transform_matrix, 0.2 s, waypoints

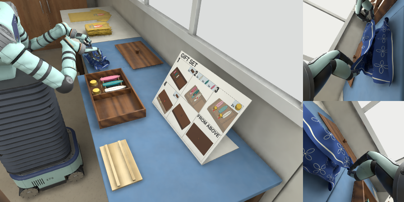R 492 3 72, 39 -13 -91, 92 13 38, 0, tips 13 34 103, 14 45 104, 5 38 53. L 481 236 73, 52 -1 -86, -68 60 -42, 0, tips 14 -33 103, 14 -45 103, 6 -38 53. Base. Camera 295 -1203 677, 33 71 -62, 91 -41 2
right matrix: -0.072 0.917 0.392 0.492 0.982 0.133 -0.132 0.003 -0.173 0.375 -0.911 0.072; gripper: 0.000; thumb: 0.013 0.034 0.103; index: 0.014 0.045 0.104; middle: 0.005 0.038 0.053
left matrix: -0.516 -0.683 0.517 0.481 -0.802 0.598 -0.011 0.236 -0.302 -0.420 -0.856 0.073; gripper: 0.000; thumb: 0.014 -0.033 0.103; index: 0.014 -0.045 0.103; middle: 0.006 -0.038 0.053
base: 0.000 0.000 0.000

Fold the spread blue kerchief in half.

right matrix: -0.058 0.887 0.458 0.473 0.978 0.144 -0.154 0.004 -0.203 0.439 -0.875 0.046; thumb: 0.014 0.042 0.100; index: 0.015 0.038 0.101
left matrix: -0.503 -0.622 0.600 0.461 -0.785 0.620 -0.016 0.239 -0.361 -0.479 -0.800 0.046; thumb: 0.014 -0.041 0.100; index: 0.015 -0.038 0.101; middle: 0.005 -0.038 0.053
